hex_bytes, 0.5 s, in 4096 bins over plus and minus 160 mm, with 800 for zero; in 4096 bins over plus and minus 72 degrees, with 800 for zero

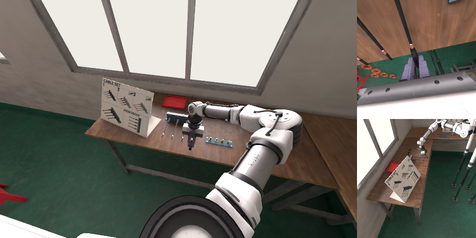R 72 642 423, -8 94 -34, 98 0 -22, 13. Base. Camera 1470, 0 71 70, 100 0 0

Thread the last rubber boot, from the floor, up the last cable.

BA48086AA800800800EDA800800800
